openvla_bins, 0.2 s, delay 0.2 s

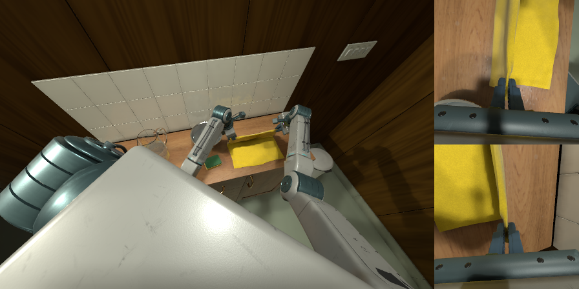R 358 -89 855, -8 23 97, -20 -96 21, 6. L 92 -40 824, 33 46 82, 22 81 -54, 5. Camera 1594, 0 -56 -83

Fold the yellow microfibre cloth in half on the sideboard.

134 151 132 114 131 126 11 135 152 130 128 126 130 10
